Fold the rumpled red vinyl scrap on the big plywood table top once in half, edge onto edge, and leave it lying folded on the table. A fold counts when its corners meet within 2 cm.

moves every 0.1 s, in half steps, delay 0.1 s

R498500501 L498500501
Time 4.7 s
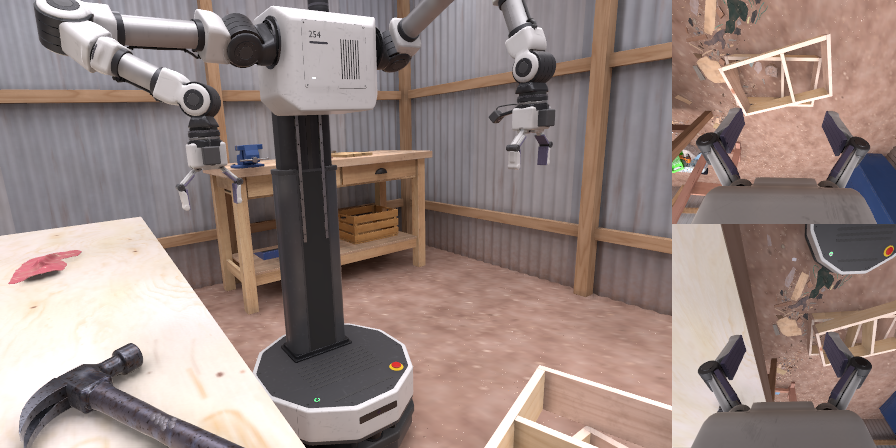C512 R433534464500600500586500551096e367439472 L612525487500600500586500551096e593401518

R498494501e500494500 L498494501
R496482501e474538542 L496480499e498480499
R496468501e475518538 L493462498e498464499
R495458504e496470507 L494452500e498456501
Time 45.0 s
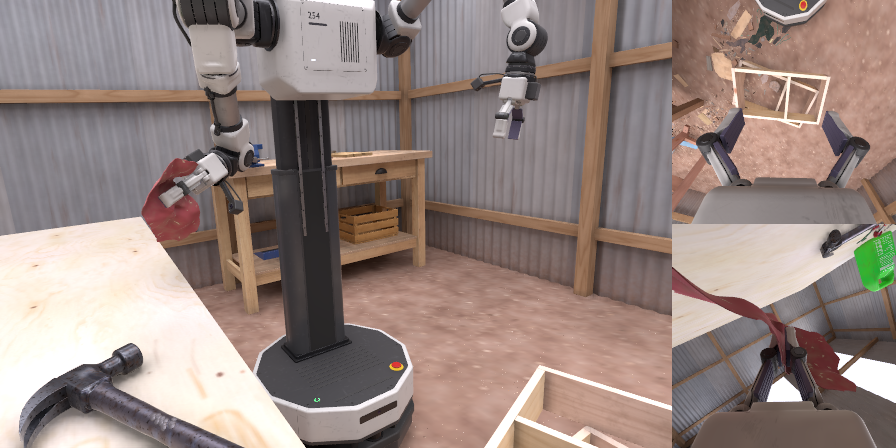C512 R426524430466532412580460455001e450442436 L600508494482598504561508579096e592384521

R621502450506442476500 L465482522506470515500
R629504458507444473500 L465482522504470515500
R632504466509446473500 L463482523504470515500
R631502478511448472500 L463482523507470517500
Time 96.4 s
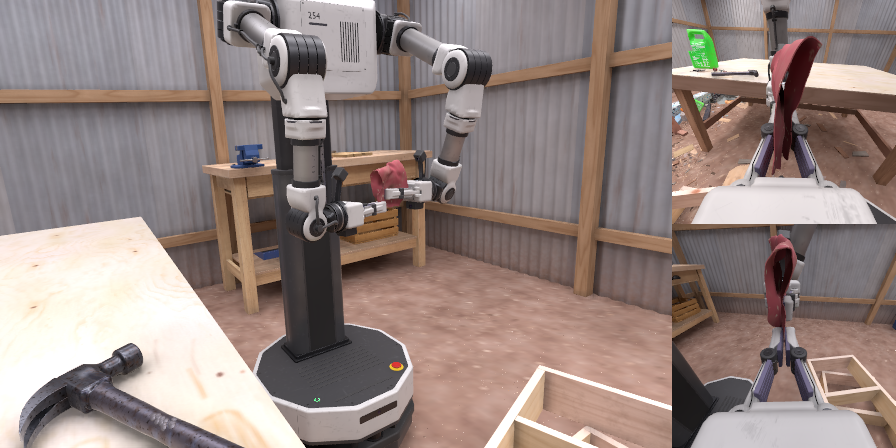C512 R525544490576501565565496424001e484466454 L531537497425493435434500576002e583466514

hold
hold
L496500501499500498497
hold
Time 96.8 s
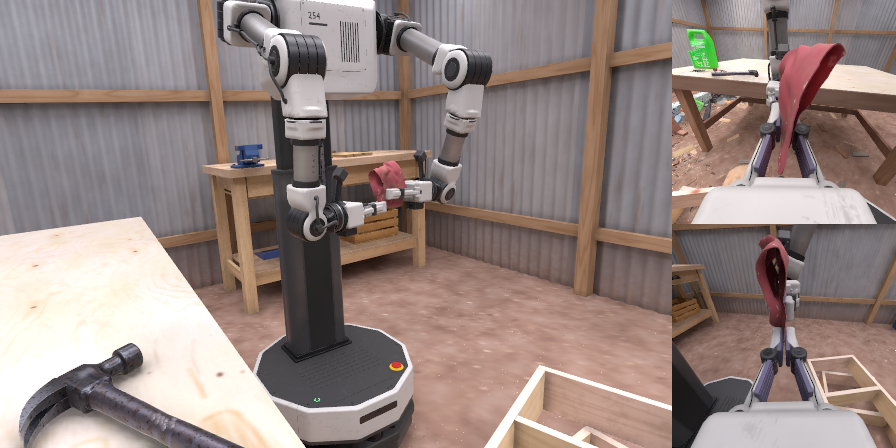C512 R525544490576501565565496424001e484466454 L531537497425493435434500576005e583466514

L498498501500500500505
L498498501500500500505
hold
hold
L499498502
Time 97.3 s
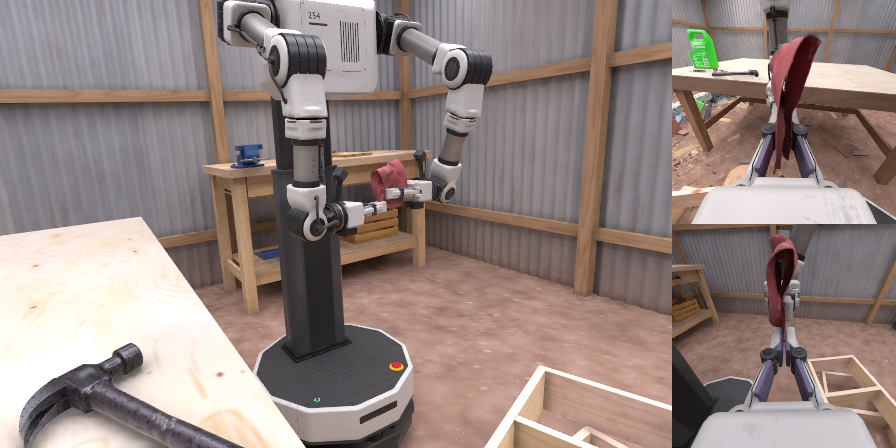C512 R525544490576501565565496424001e484466454 L531537497425493435434500575002e583466514

L502496506
L504494507502500499497
L507494509503500497500
L507494509503500495505
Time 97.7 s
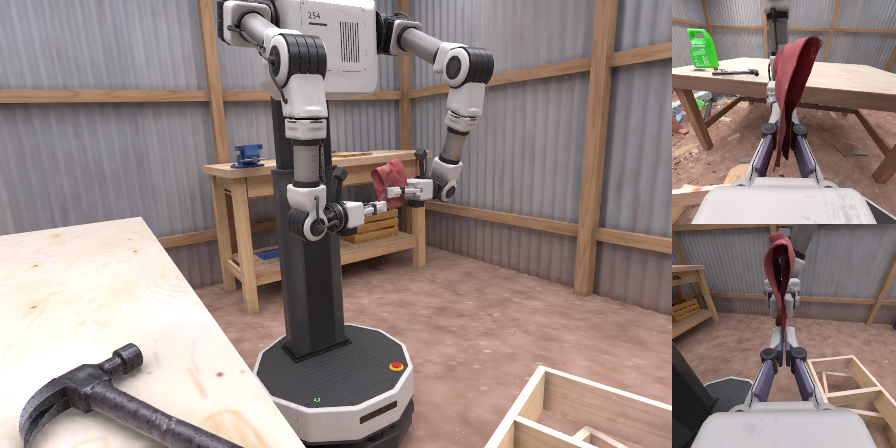C512 R525544491576500566565496425001e484466454 L532536498425494434434500575002e584465514

L507492509505500495500
L508492508506502492497
L504494507508502492500
L504494507508500492505
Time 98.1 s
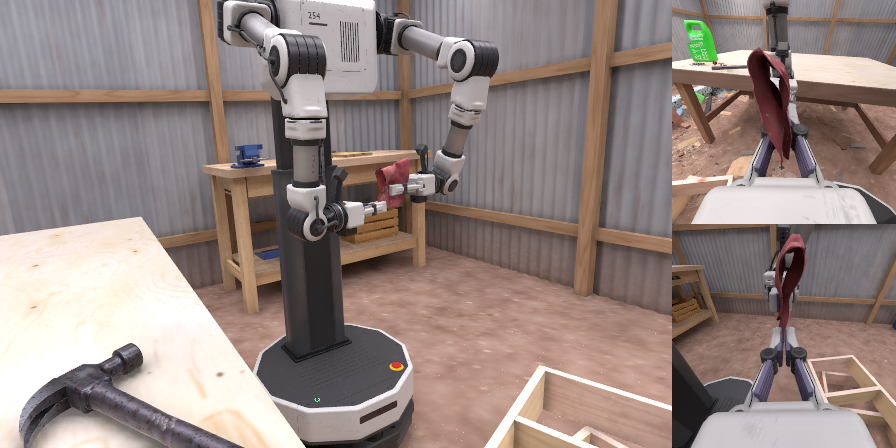C512 R525544490576500565565496424001e484466454 L534535499424501435435500576002e586461513

L504492507506500492500
L504494505
L501498502501500498497
hold
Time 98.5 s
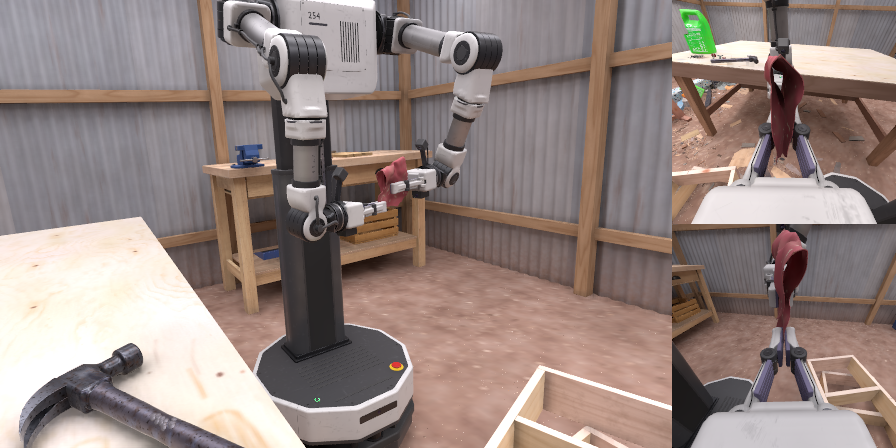C512 R525544490576500565565496424001e484466454 L535534500425507435434500576006e588457512

hold
L496500501500500500505
hold
L498500501500500500497
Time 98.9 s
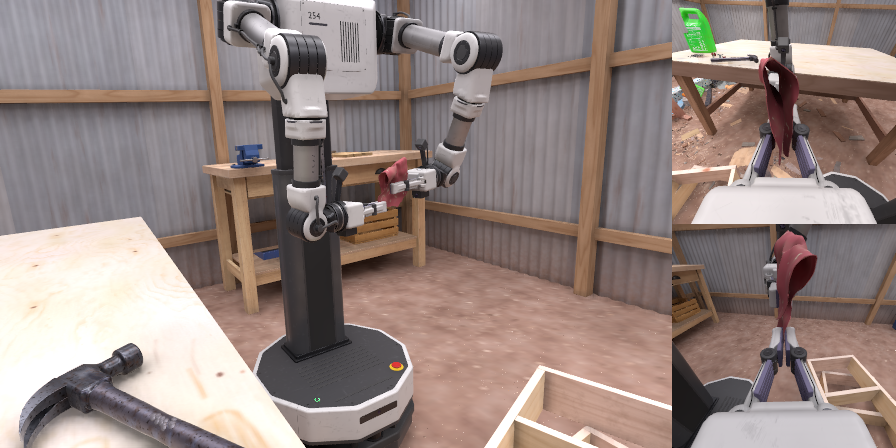C512 R525544490576501565565496424001e484466454 L535534500425507434434500575005e588457512

hold
hold
L496498501500500500505
hold
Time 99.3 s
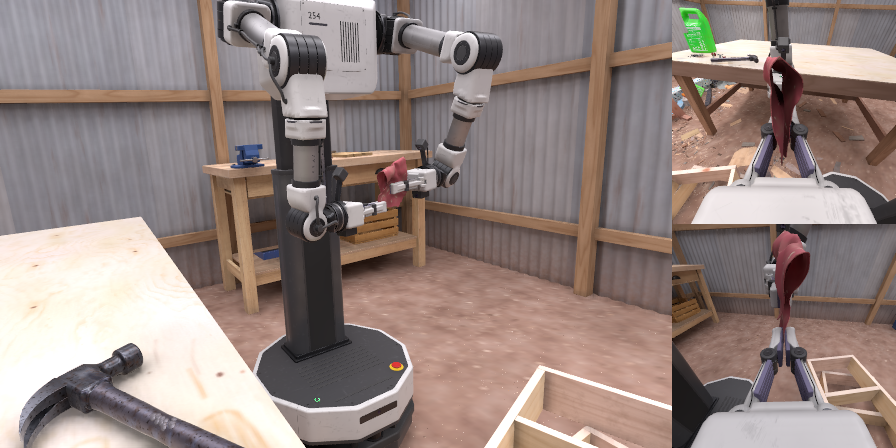C512 R525544490576501565565496424001e484466454 L535534500425507434434500575002e588457512

hold
L498500501
hold
L501498502501502498500
L503496503503502495500
L503494503505500495500
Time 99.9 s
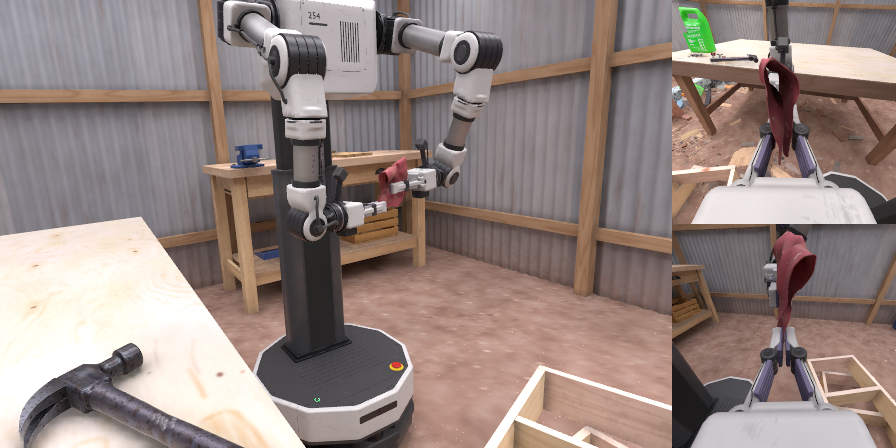C512 R525544490576501565565496424001e484466454 L535534500424508435435500576005e588456512

L501494504505500495500
hold
hold
hold
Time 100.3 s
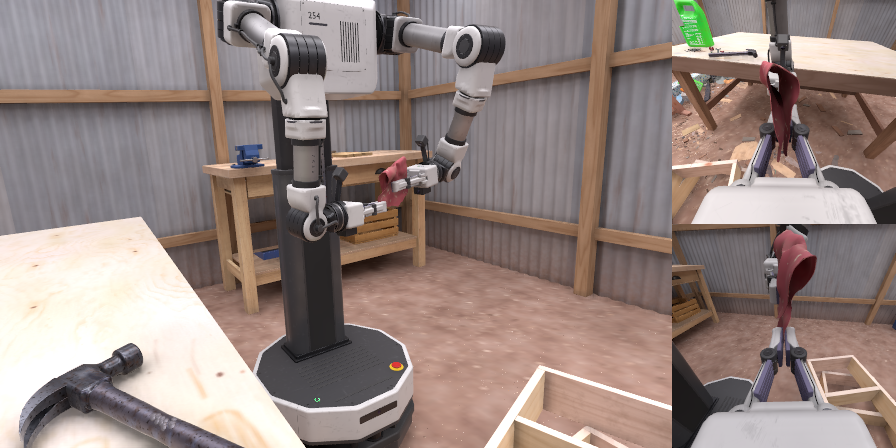C512 R525544490576500565565496424001e484466454 L536533501425512435435500576005e589453512

R498500501500500500540
R498500501500500500540
R498498501500500500540
R498498501500500500540
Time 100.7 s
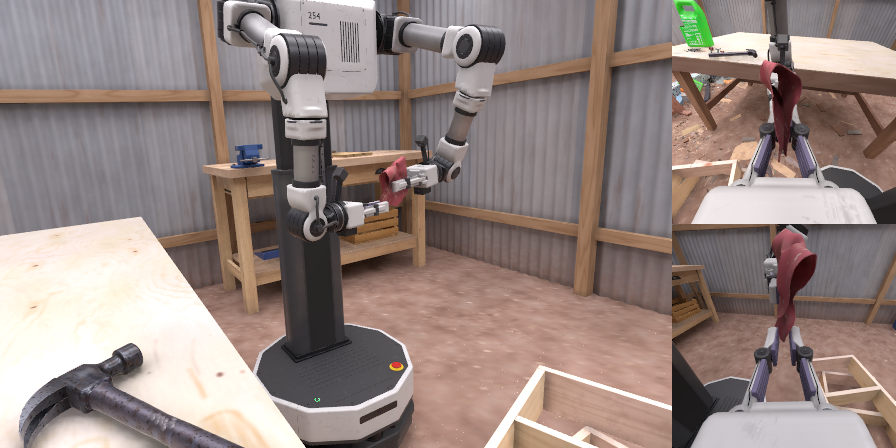C512 R525544490576501565565496424024e484466454 L536533501425512435435500576005e589453512

R498500501499500498529
hold
R496498499
R490484493505500496500
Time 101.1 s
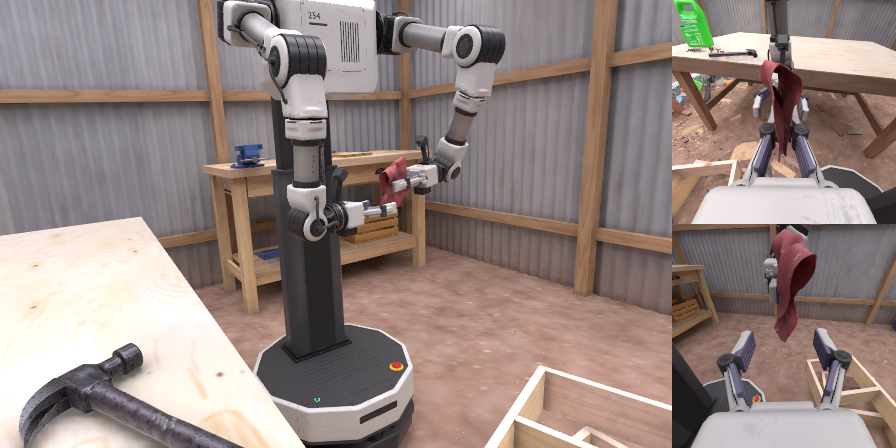C512 R525544490576500565565496424074e484466454 L536533501425512435435500576005e589453512

R487468489510500493500
R492454492514500490500
R500444500516500489500
R515444508515498487500
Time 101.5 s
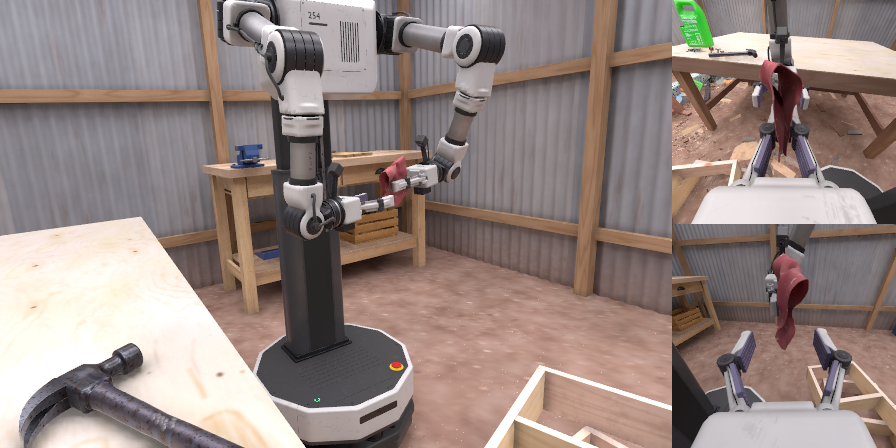C512 R523538489576493565565498424074e483464452 L536533501425512435435500576005e589453512

R526448520513498486500
R535460530507500490500
R536476534
R529486529502500499500
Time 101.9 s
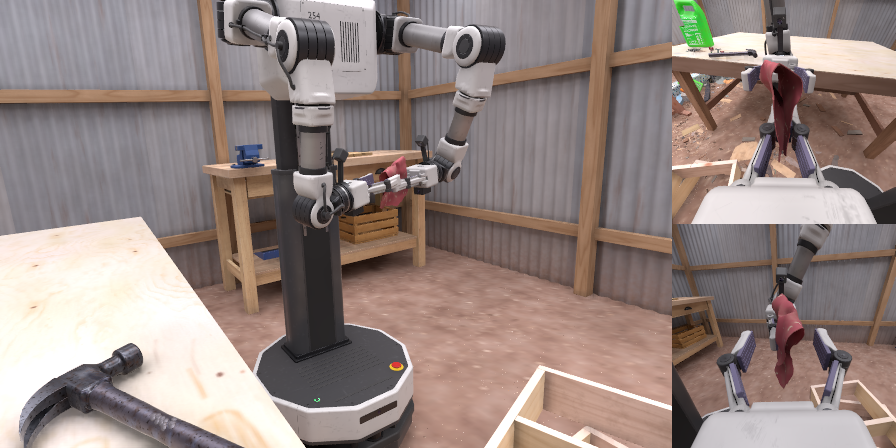C512 R529527492574482564565499424074e489459454 L536533501425512435435500576005e589453512

R519492522
R508496512
hold
R498500501
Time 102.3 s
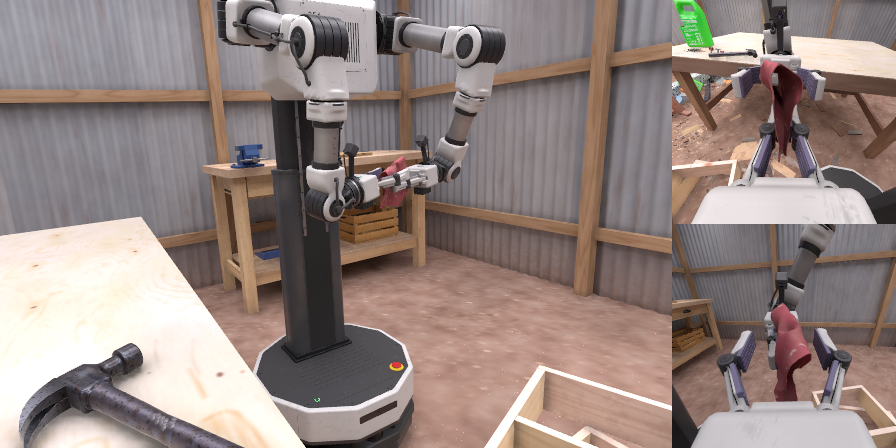C512 R534525497574481564565500424074e494458457 L536533501425512435435500576005e589453512

hold
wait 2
R502498506 L498498501500500500495
R505494511
R509492516 L498500501
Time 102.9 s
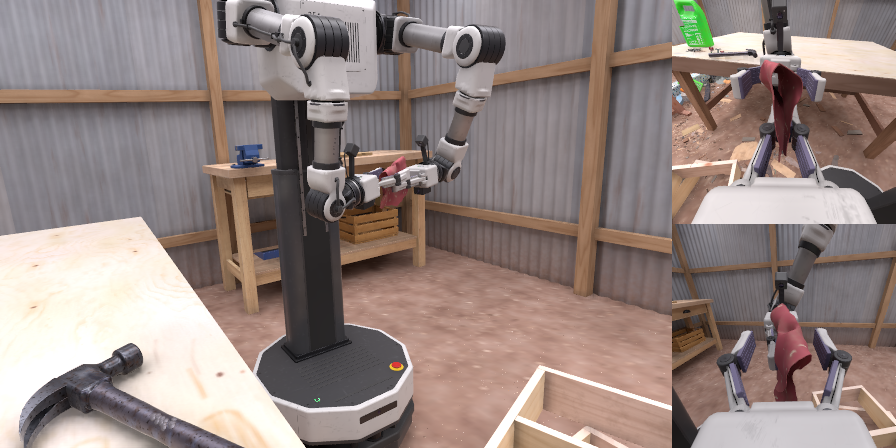C512 R534525497574481564565500424074e495458457 L536533501425512435435500576003e589453512

R512492520499500498460
R507494519499500498460
R499494513500500500460
R497496505500500500460
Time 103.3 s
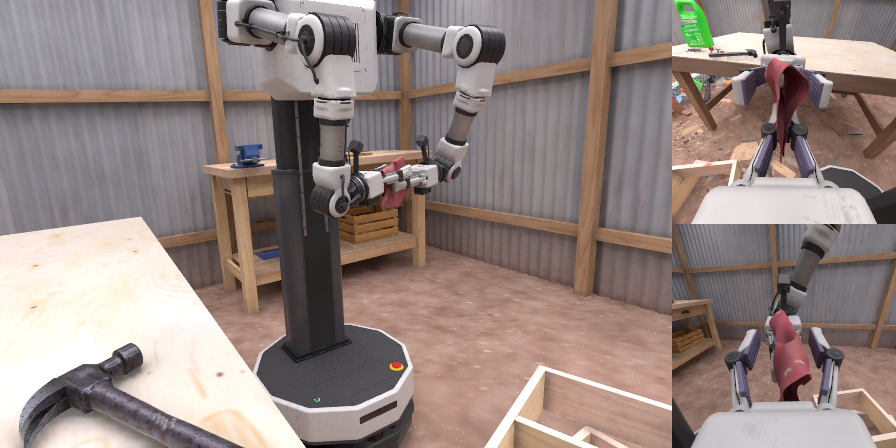C512 R537524501574481564565499424052e498456459 L536533501425512435435500576002e589453512

R497498503500500500479
hold
R498498501500500500497
R498494499
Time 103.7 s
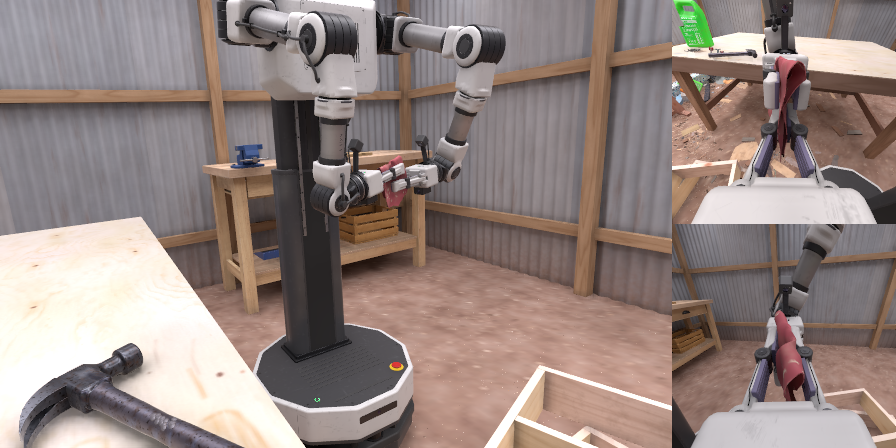C512 R537523502574481564565500424012e499456459 L536533501424512436435500576002e589453512

R496492499
R496488499
R496486499
R495484497
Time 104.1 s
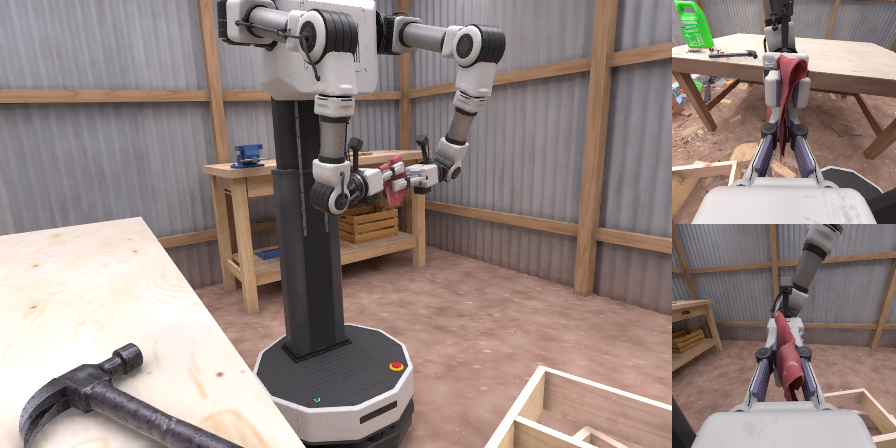C512 R537522502574481564565500424011e499455459 L536533501424511435435500576002e589453512

R495484497
R495484497
R496482499
R496486499
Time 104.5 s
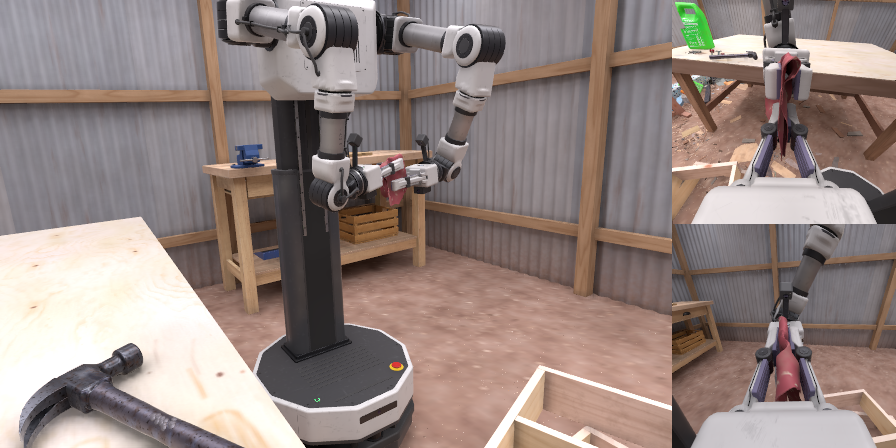C512 R536520502574481564565500424011e499453458 L536532501424511435435500576002e589453511

hold
hold
hold
R497494497
R497492497
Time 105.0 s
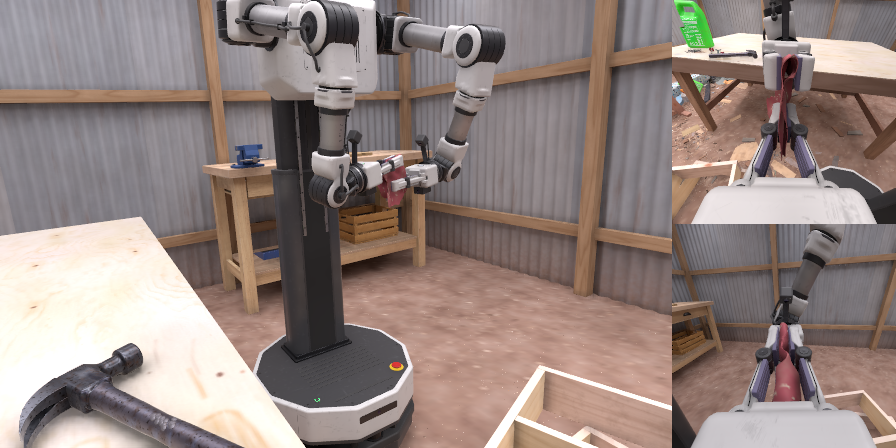C512 R536518501574481564565500424011e499451458 L536533501424511435435500576002e589453511

R497490497
R496488499
R496488499
R498492501
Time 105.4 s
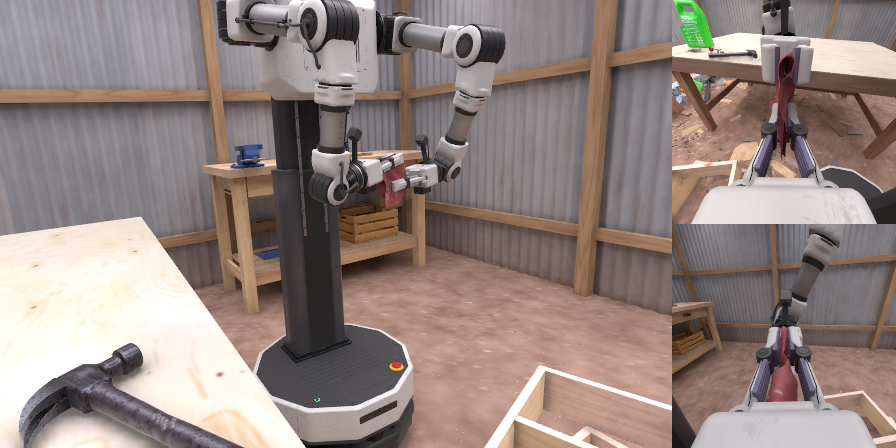C512 R536517501574481564565500424010e500450458 L536533501424512436435500576002e589453511

hold
R496500501
hold
hold
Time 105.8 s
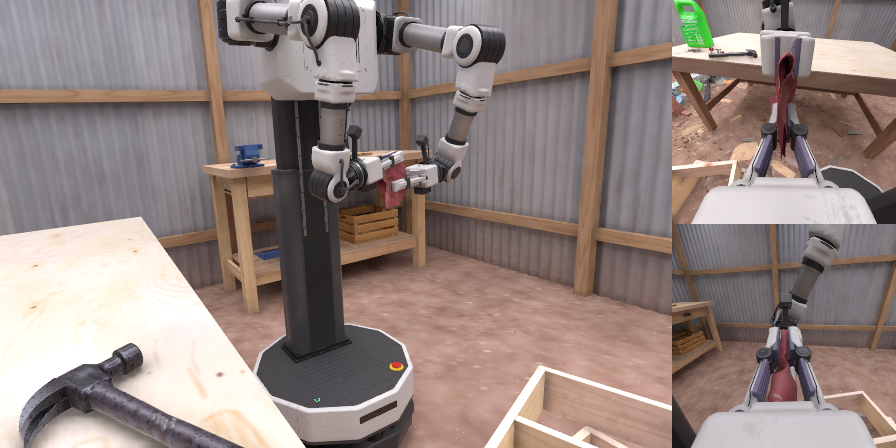C512 R536516501574481564565500424010e500449458 L536533501424512435435500576002e589453512

R498500501500500500495
R498500501500500500495
R499500502500500500495
hold
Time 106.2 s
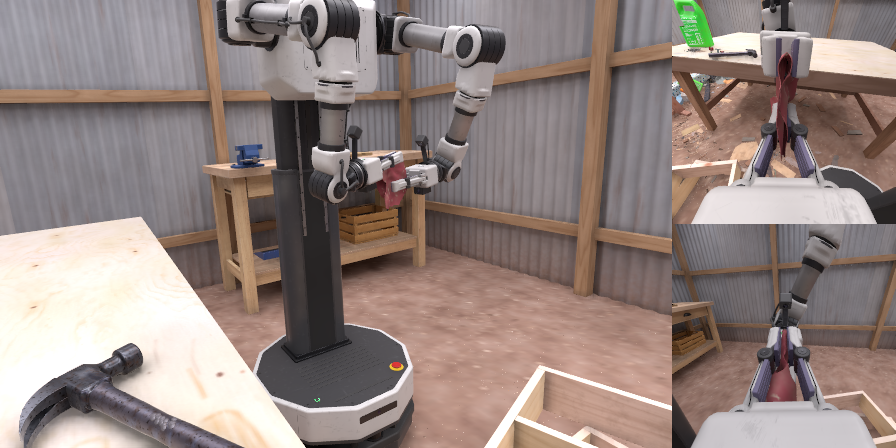C512 R536516501574481564565500424008e500449458 L536533501425512435435500576002e589453512

R496500501
hold
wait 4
R498496501
hold
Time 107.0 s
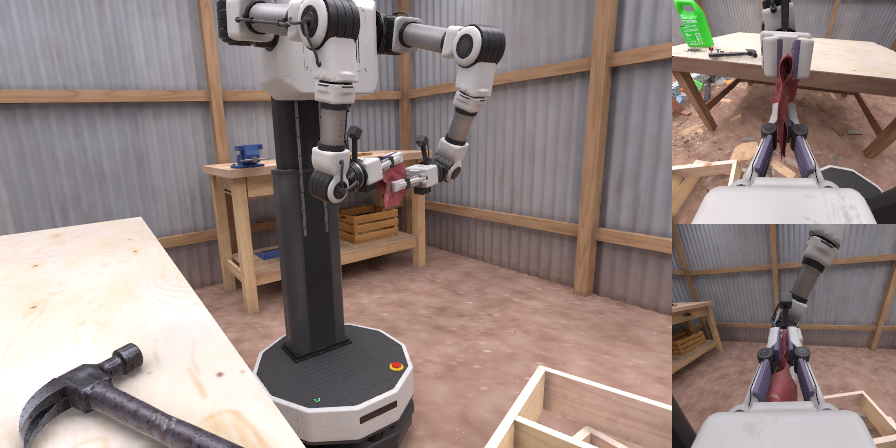C512 R536516501574481564565500424008e500449458 L536533501424512435435500576002e589453512

hold
hold
R498496501
hold
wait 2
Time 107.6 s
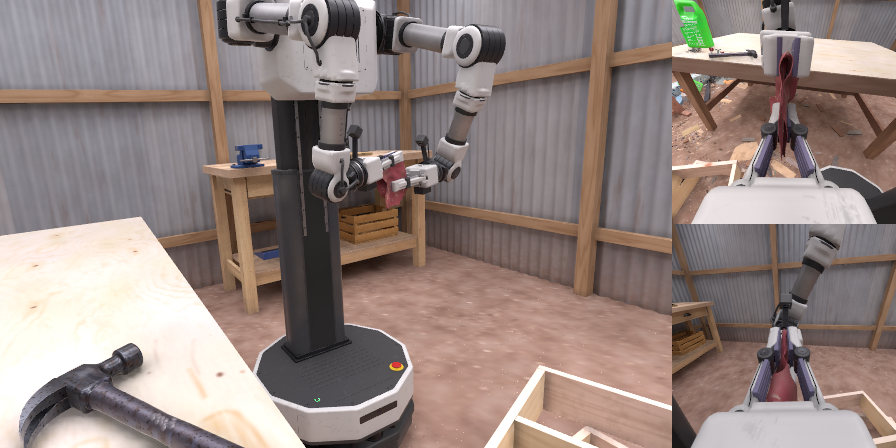C512 R536516501574481564565500424008e500448458 L536533501424511435435500576002e589453512

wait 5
R496504501500500500538
R493508498
R484514488499500498500
R472520475
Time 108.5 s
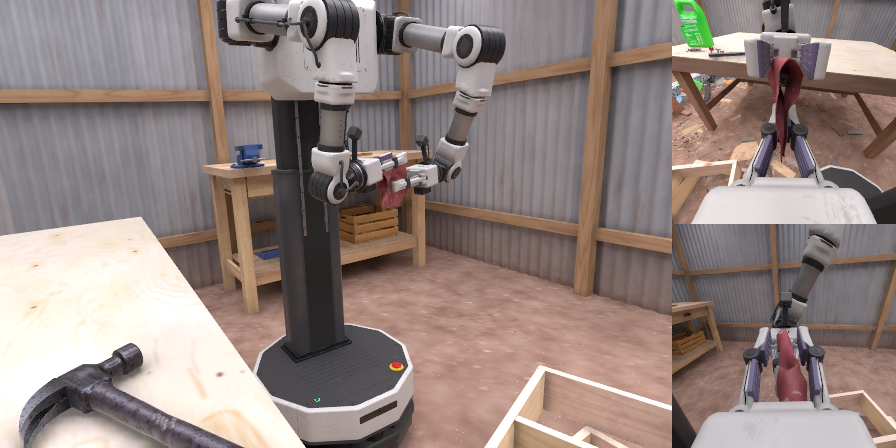C512 R536517501574481564565500424044e500449458 L536533501425512435435500576002e589453512

R464524466
R461526465
R467524470
R478518479
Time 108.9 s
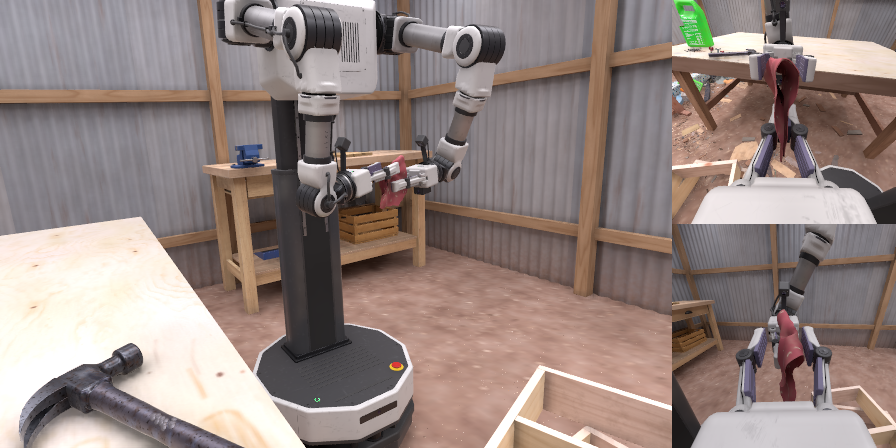C512 R529522493574480564565500424046e492454453 L536533501425512435435500576002e589453512

R489510489
R495504497
R496502501
hold
